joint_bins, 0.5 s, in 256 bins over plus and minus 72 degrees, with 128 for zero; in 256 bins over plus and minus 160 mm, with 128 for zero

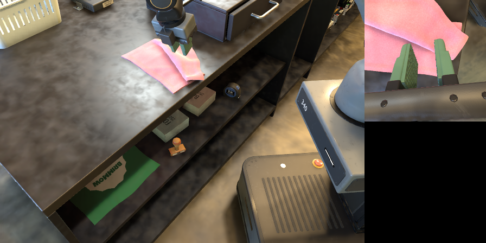R joints 17 35 88 -18 67 116, 506 -195 859, -23 -22 -95, -82 58 6, 26. Torso joints 392. Camera 547 485 1322, -4 -66 -75, -100 7 -1

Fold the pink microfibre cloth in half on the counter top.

150 146 93 168 132 13 78 128
